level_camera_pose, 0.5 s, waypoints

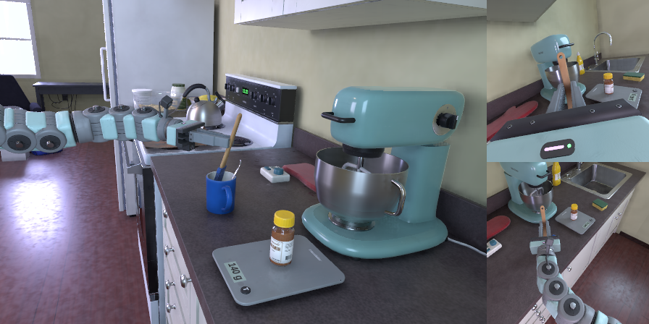R -32 213 811, 92 5 -40, -40 0 -92, 15. Base. Camera 406, 1 31 95, 100 -5 0
R492553453592505460460500408015 B500500500

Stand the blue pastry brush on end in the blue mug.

R492567453592505460460500408000
